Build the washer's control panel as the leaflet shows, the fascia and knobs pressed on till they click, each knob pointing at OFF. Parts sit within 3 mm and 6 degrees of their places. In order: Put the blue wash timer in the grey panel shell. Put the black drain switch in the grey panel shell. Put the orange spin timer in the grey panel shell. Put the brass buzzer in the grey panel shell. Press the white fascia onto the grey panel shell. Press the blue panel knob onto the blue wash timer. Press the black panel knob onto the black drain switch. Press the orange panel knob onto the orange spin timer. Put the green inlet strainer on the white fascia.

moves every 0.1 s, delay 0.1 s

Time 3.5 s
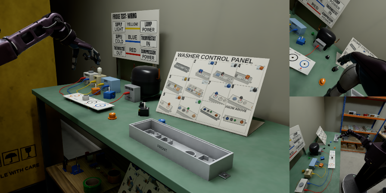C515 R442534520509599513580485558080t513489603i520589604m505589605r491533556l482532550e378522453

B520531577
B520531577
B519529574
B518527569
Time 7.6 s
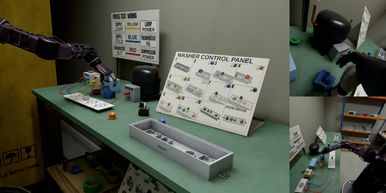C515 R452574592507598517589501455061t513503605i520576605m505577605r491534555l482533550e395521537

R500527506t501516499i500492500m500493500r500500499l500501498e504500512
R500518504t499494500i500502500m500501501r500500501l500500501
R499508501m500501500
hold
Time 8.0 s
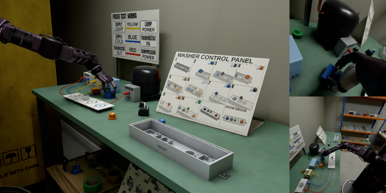C515 R452584594507598517589501455047t513512605i520571606m505572606r492534555l482533549e396521541

hold
hold
R499500501t501503500i500496500m500495500
R499501501
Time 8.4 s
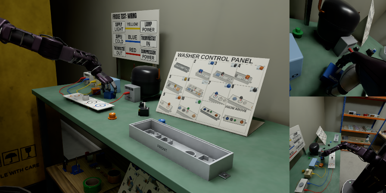C515 R452584594507598517589501455056t512505605i520573605m505574605r492534556l482533550e396521541

Ri500496500m500495500
R499501500t500503500i500496500m500495500
Rt500503500i500495500m500495500
R499501501m500495500
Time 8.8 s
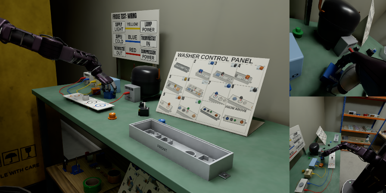C515 R452584594508598517589501455047t513509605i520569606m505569605r492534556l482533550e396521541

R499502501t500503500i500495500m500495500
Rt500503500i500495500m500495500
Rt500504500i500494500
Rt500509499i500496499
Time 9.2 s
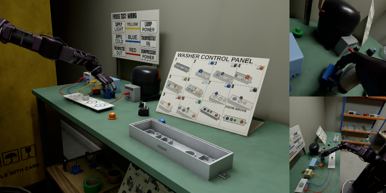C515 R452584594508598517589501454041t513511605i520564606m506564605r492534556l482533550e396521541

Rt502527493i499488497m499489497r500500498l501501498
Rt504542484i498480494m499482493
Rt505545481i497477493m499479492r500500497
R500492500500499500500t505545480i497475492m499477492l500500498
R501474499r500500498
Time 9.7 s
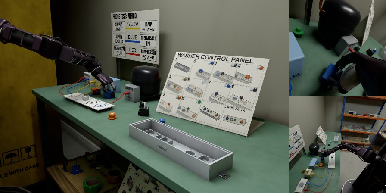C515 R452584595508598517589501455037t513514605i519564605m505564604r492534553l482534548e396521541

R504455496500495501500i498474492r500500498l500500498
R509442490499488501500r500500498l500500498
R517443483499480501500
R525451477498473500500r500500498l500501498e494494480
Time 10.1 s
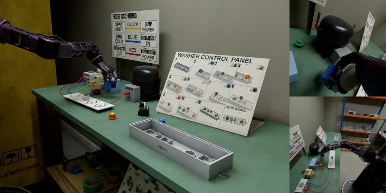C515 R456563591503598517595502470037t513514605i518564605m504563605r492534551l482533546e394520534

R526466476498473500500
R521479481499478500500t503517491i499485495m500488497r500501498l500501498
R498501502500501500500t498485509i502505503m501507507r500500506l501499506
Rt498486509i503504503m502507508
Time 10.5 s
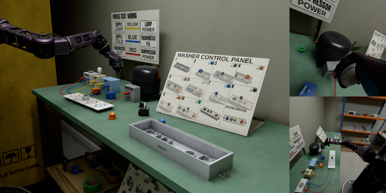C515 R464555585499599516600503493000t514543597i515549603m503541599r492534550l482534545e393518530

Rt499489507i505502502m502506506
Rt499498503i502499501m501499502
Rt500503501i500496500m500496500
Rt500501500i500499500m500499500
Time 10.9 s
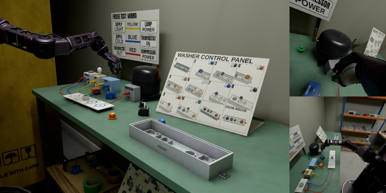C515 R462556586500599516599502488002t512533605i520550605m505546605r492534556l483533550e393518531

R494507496504500496500t500483500i500512500m500517500
R486517491511499491500t500470500i500524500m500525500e476532475
R478527485518500486500t500470500i500526500m500528500e457552465
R472533481523503482500m500519500
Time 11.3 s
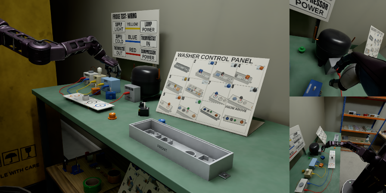C515 R458562583511595529599493488046t513510605i520570606m505568606r492534556l483533550e384530522

R469535483524509481500
R469534487523515482500
R475527497516521487500
R484519506508527495500
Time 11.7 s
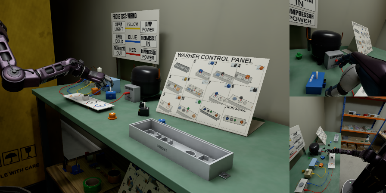C515 R447574578540577549590476465063t512501605i520577605m505577606r492534556l483533550e357556521

R492511513502531501500
R498506516499532505500
R501502516498532508500e503519580
R502499516499532509500e501512594
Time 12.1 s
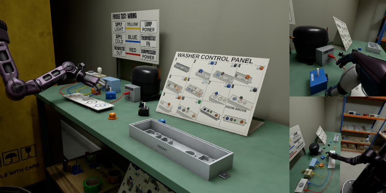C515 R445577582553579530568480430064t512501605i520577605m505578606r492534556l483533550e353569548

R501497516500532510500e496500608
R501495516501531511500e497483611
R501492516502530511500e504465602
R501489515503529510500e511453587
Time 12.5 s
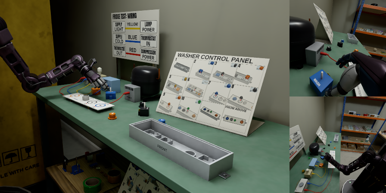C515 R445576588550586509535490407064t512501605i520577605m505578606r492534556l483533550e352564590

R501490512503525509500e515453562
R502494508502518507500e516462538
R502497504501510504500e512477518
Re506490507
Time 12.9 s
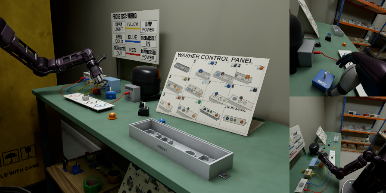C515 R445573592542591500510495401064t512501605i520577605m505578606r492534556l483533550e358549609

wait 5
R499499499
hold
hold
R506513499500501500500t500501500i500498500m500498500e506495501
R513525500t500505500i500497500e511491501
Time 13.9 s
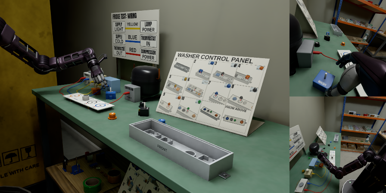C515 R446574591542591499509495401064t512501605i520577605m505578606r492534556l483533550e359548609

R514529501t501521499i499490500m500490499r500500498l500500498e513490500
R511523501t500506500i500497500m500497499r500500499l500500499e512492499
R505513501501500499500t501519498i499489500m500489499r500500498l500500498e507496499
R501504500t500490500i500504500m500503500r500500501l500500501
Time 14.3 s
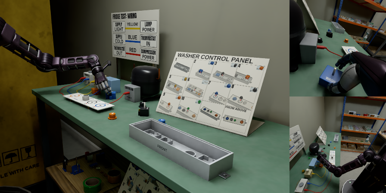C515 R451584592542591499508495400045t513513605i520571605m505571605r492534554l482533549e363545609

Rm500504501
R500500500500500500500t499487500i501506500m500506501
R500500500t500495500m500505501
Ri501500500
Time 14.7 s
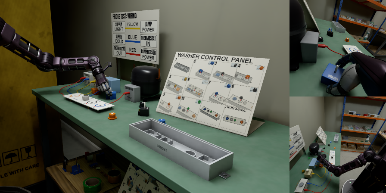C515 R451585592543591499508496400056t513505605i520574606m505573605r492534555l482533550e363545609

Rt500504500i500496500m500496500
hold
R500501499i500496500m500495500e501497502
Rt500503500i500496500m500495500e502495504
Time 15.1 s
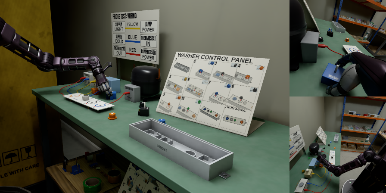C515 R451585592543591499508495400052t513507605i520571606m505572605r492534555l482533550e363545609

R500501501t500504500i500496500m500495500
R500502501i500495500m500495500
Rt500504500i500495500m500495500
R500502500t500504500i500495500
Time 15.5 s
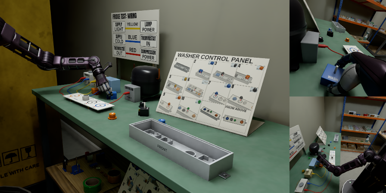C515 R452585592543590499508495400045t513510605i520567606m506568605r492534555l482533550e363544610

Rt500504500i499500500m499495501
Rt500499500
R499503501m499495500
Rt500505499i500496499m500498499
